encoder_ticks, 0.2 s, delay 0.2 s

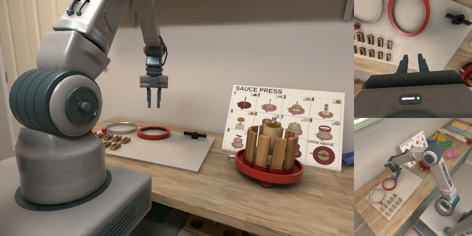R joints 2 28 16 101 -10 52 -7, 557 93 179, 0 0 -100, 44 -90 0, 26. Torso joints 581. Base. Camera -193 -337 344, 89 38 -24, 41 -91 4
2068,2370,2233,3199,1937,2641,1967,26,581,0,0,2048

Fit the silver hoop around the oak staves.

1954,2444,2248,3113,1907,2657,2028,26,581,0,0,2048
